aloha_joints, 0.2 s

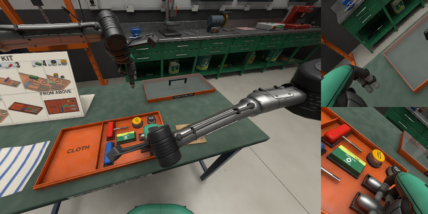R joints 105 25 -107 133 46 -79 102, 359 40 865, 0 3 -100, 97 26 0, 9, tips 18 30 106, 18 63 108, 6 45 63, -10 43 56, -22 42 51. L joints 123 40 -103 102 72 -77 74, 577 122 1021, 0 1 -100, -98 -17 0, 50, tips 15 -15 124, 24 -79 125, 6 -79 125, -10 -41 66, -21 -39 60. Torso joints 211. Base. Head 0 34. Camera 160 0 1263, 72 0 -69, 0 -100 0
[2.146, 0.697, -1.803, 1.782, 1.259, -1.344, 1.297, 0.52, 0.015, -0.015, 0.124, 0.024, -0.079, 0.125, 0.006, -0.079, 0.125, -0.010, -0.041, 0.066, -0.021, -0.039, 0.060, 1.835, 0.429, -1.874, 2.317, 0.796, -1.384, 1.789, 0.09, 0.018, 0.030, 0.106, 0.018, 0.063, 0.108, 0.006, 0.045, 0.063, -0.010, 0.043, 0.056, -0.022, 0.042, 0.051, 0.211, 0.000, 0.000, 0.000, 0.001, 0.599]

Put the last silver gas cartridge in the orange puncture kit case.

[2.146, 0.696, -1.803, 1.781, 1.259, -1.344, 1.297, 0.51, 0.015, -0.014, 0.125, 0.024, -0.080, 0.125, 0.007, -0.079, 0.125, -0.010, -0.041, 0.066, -0.021, -0.039, 0.059, 1.831, 0.428, -1.885, 2.322, 0.776, -1.386, 1.797, 0.09, 0.018, 0.029, 0.106, 0.018, 0.064, 0.108, 0.007, 0.045, 0.062, -0.010, 0.044, 0.055, -0.022, 0.042, 0.051, 0.210, 0.000, 0.000, 0.000, 0.001, 0.598]
